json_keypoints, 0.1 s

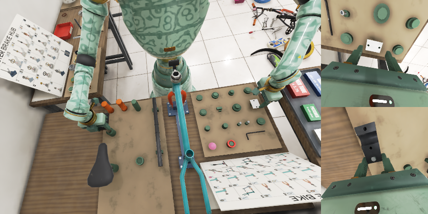R 489 -387 116, 4 0 -100, 0 100 0, 40. L 433 412 69, 0 0 -100, -100 -1 0, 66. Base. Camera 746 -36 787, -44 -7 -90, 10 99 -13
{"right": {"points": [484.1, -387.6, 236.0, 488.7, -417.2, 116.0, 488.8, -357.4, 116.1]}, "left": {"points": [433.5, 412.0, 188.6, 390.2, 411.3, 68.7, 476.0, 412.1, 68.5]}, "base": [0.0, 0.0, 0.000]}

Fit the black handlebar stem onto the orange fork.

{"right": {"points": [483.8, -387.8, 242.5, 488.2, -412.5, 122.5, 488.3, -362.8, 122.6]}}
